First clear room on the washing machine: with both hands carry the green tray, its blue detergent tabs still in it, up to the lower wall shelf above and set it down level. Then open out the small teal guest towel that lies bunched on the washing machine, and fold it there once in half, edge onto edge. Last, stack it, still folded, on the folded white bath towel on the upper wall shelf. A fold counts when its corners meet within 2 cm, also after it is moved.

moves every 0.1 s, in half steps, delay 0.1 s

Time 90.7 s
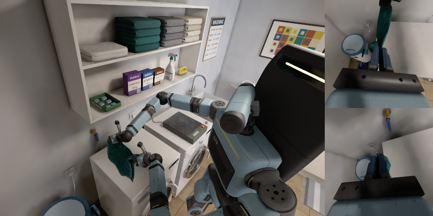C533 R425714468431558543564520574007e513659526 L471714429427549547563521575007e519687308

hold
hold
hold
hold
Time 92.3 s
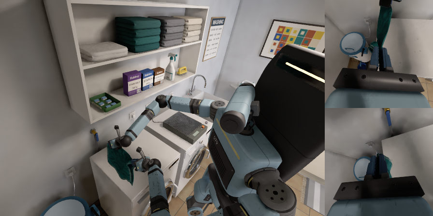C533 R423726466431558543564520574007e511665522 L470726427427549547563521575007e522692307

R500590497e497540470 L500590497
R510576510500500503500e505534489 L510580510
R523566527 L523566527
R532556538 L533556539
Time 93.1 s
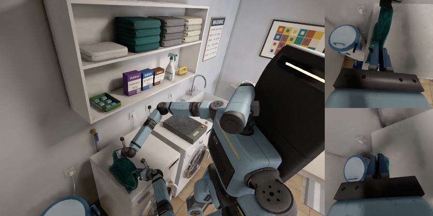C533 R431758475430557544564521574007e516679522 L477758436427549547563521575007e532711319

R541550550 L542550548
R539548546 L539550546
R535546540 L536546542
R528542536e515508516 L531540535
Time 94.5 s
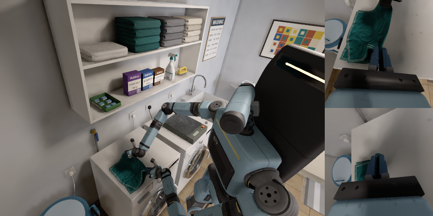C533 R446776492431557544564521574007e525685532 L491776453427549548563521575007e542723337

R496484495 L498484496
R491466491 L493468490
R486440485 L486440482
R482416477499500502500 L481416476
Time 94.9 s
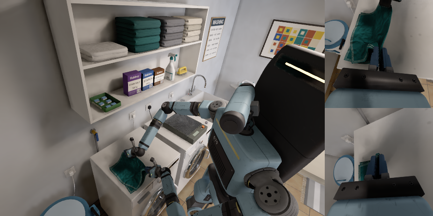C533 R444771491430557544564521574007e525684533 L490771451427549548563521575007e541722335

R478404472e491452513 L479402475
R476398472498500503500e487452508 L478398472
R476396472495500504500e490452510 L477396473502502501500
R477398473495500504500 L477398473
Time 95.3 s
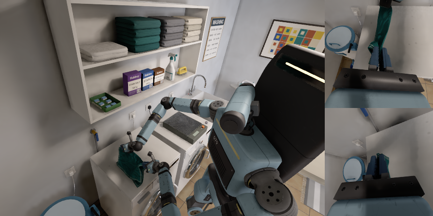C533 R440749485430557543563523574007e523674535 L485749445427549548563521575007e533713326

R482396477492500507500 L481394476502502504500e472456464
R485394479490500510500 L485392479504504508500e476460465
R489394482486500512500 L487392481507506510500
R489394482484500515500 L489390482507508510500
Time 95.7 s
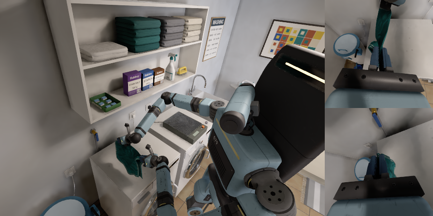C533 R436726479426555539562531572007e522665538 L482726440426545551564521574007e526703318

R487392483484500515500 L489390482507508510500
R489394482482500514500e507464515 L490390483507506510500
R490394483482500514500e507460515 L490390483509506511500
R490392483484500515500e505464511 L490390483509508511500
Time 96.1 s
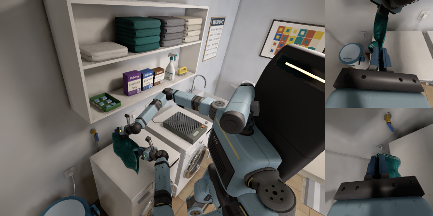C533 R433702475421552532558547567006e524657542 L479701436426536557566522572007e521692311

R490392483484500515500e502468507 L490392480507508510500
R489392482484500515500 L490388480508506513500
R487394483484500515500 L490390480508506513500
R489394485484500515500 L490390483507508510500e489448477
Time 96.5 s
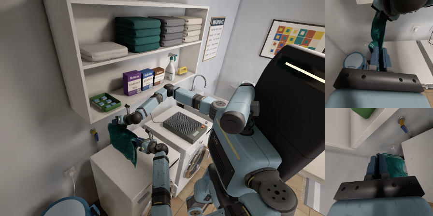C533 R431678471415546525552561560006e524650544 L477677432426525562567524570007e517680305

R491392486484500515500 L491390481507508510500
R489392485484500515500 L491390481509508511500
R489392485484500515500e495468494 L491390481509506511500e497468483
R489392485484500515500e493466492 L491390481509506511500e495442479
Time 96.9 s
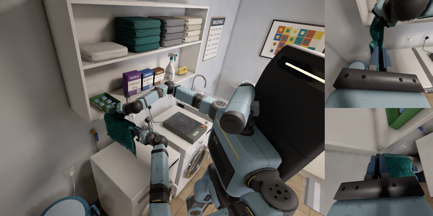C533 R429654468410540520544574551006e524644543 L474652428428516567569525568007e515667300

R489392485483500517500e494470491 L493390482509508511500e496426475
R491394486480500517500e494474491 L495386484509508511500e498436486
R493394490477500521500e496474492 L497388488510506510500
R495392494476500522500 L497388490510506510500
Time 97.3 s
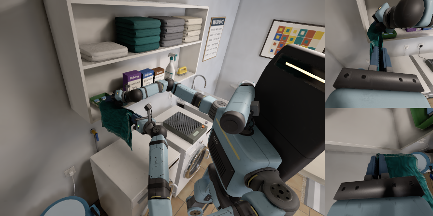C533 R428630464406531515535585540006e523637541 L473628425430506572570526566007e514654296

R495392494477500521500 L499388492510508510500
R495392494477500521500 L499388492511508508500
R496394492476500522500 L499386492511506508500e502446501
R495392494476500522500 L497386490510506510500e503446502
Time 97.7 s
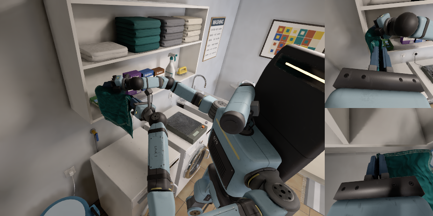C533 R427606463402519510520595523006e521632539 L472603423434496575572525565007e514641295

R494392495476500522500 L499388492510508510500e505444504
R495392494476500522500 L499386492510508510500e506442505
R496394495476500522500 L499386492511506508500e508442506
R496394495476500522500 L500388490511506508500e510442507
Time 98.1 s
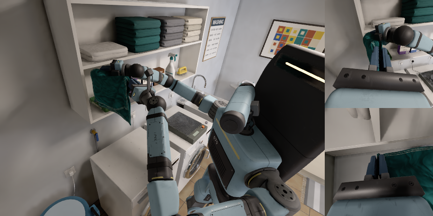C533 R427582461400505508505600505006e519626534 L472578422438487578574526563007e515628296

R494392495478500523500 L500386490510508510500e511442508
R495392494478500523500 L500386490510508510500
R495394494476502522500 L500386490511506508500
R495394496477502521500e488464459 L500386490511506508500
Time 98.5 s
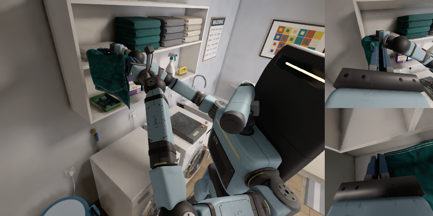C533 R427558459401490508489599487007e516620527 L471554420443478579575526561007e518614298

R495398496477500521500e489460457 L500390490510508510500
R497406498480500520500e491466461 L501398491510506510500
R494432498485502517500 L501422491510504507500
R493456500490502510500 L499450494506504505500
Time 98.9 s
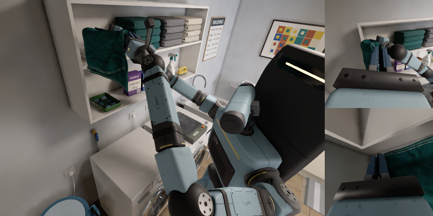C533 R427535458403478510476593471007e513611518 L471531419448470580576526559007e523599301

R490482503495502506500 L498476496
hold
hold
hold
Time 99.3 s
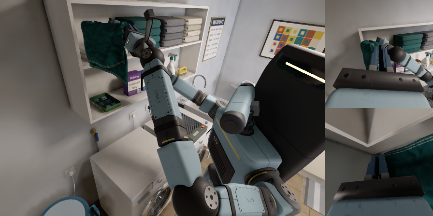C533 R427531458404475511473591468007e512609515 L471527418449468580577526559007e525594302

hold
hold
hold
R493506502 L500500497
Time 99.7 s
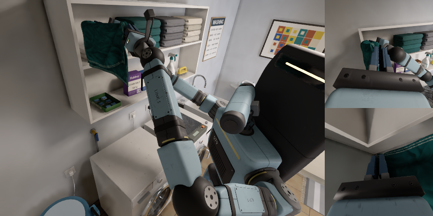C533 R427531458404475511473591468007e512609515 L471526418449468580576526559007e525594302

hold
hold
hold
hold
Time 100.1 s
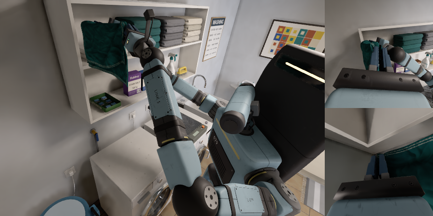C533 R427531458404475511473591468007e512609515 L471527418449468580576526559007e525594302

hold
hold
hold
hold
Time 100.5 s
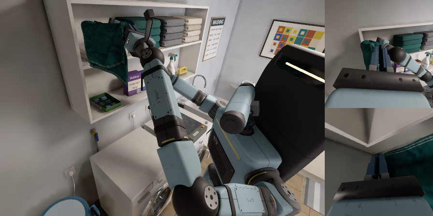C533 R427531458404475511473591468007e512609515 L471527418449468580576526559007e525594302

hold
hold
hold
hold
hold
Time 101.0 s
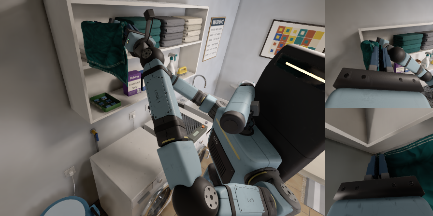C533 R427531458404475511473591468007e512609515 L471527418449468580576526559007e525594302

hold
hold
hold
hold
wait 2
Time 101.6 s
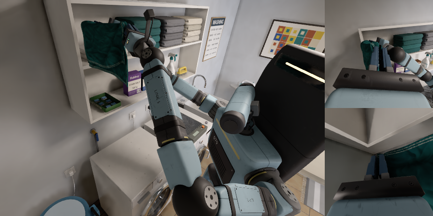C533 R427531458404475511473591468007e512609515 L471527418449468580576526559007e525594302

hold
Le505494496
Le524468488
L501498498e537450483
L502498497e539450487
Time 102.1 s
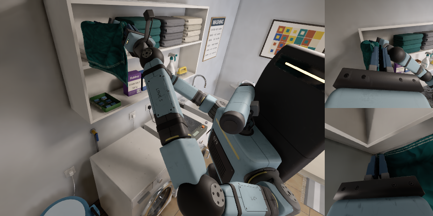C533 R426531458404475512473591468007e512609515 L471527418449468580576526559007e527591301

Le534458490
Le529466494
Le522474497
Le517480497
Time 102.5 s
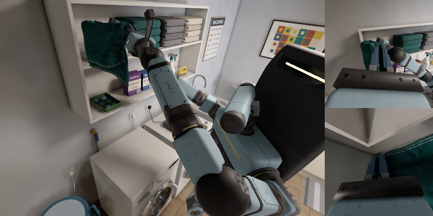C533 R427531458404475511473591468007e512609515 L471526418449468580577526559007e535581299

Le514484498
Le513488499
Le511490498
Le508492499
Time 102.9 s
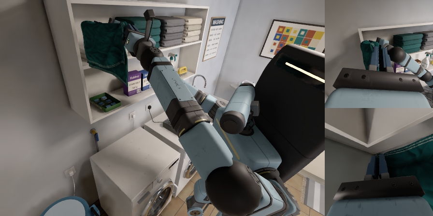C533 R427531458404475512473591468007e512609515 L471527418449468580577526559007e540576299

Le506494499
Le506496499
R486504509 L492498504
R479504519 L485498514
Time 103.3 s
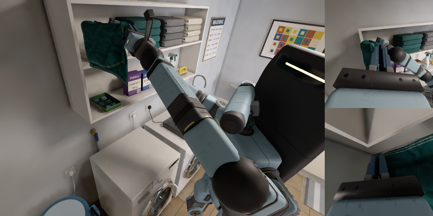C533 R427531458404475511473591468007e512609515 L471527418449468580577526559007e542573299

R464506538 L471500533
R447508558 L455502551
R435508569 L441502563
R428508571 L434502566
